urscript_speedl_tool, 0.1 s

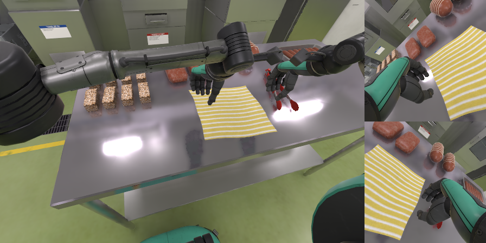R 319 320 406, 0 100 0, -16 0 99, 31, tips 15 24 124, 21 70 125, 4 70 125, -12 71 122, -28 73 109. L 93 316 372, 0 100 0, 16 0 -99, 31, tips 15 -24 124, 21 -70 125, 4 -70 125, -12 -70 122, -28 -73 109. Camera 426, 3 77 64, 100 -4 0

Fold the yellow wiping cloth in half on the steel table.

speedl(in_tool([-0.001, 0.053, 0.066, 0.00, 0.00, 0.00]), a=5) # right
rq_move(172) # right
set_thumb([0.000, 0.000, 0.000]) # right
set_index([0.000, 0.000, 0.000]) # right
set_middle([0.000, 0.000, 0.000]) # right
set_ring([0.000, 0.000, 0.000]) # right
set_little([0.000, 0.000, 0.000]) # right
speedl(in_tool([0.001, -0.053, 0.072, 0.00, 0.00, 0.00]), a=5) # left
rq_move(173) # left
set_thumb([0.000, 0.000, 0.000]) # left
set_index([0.000, 0.000, 0.000]) # left
set_middle([0.000, 0.000, 0.000]) # left
set_ring([0.000, 0.000, 0.000]) # left
set_little([0.000, 0.000, 0.000]) # left
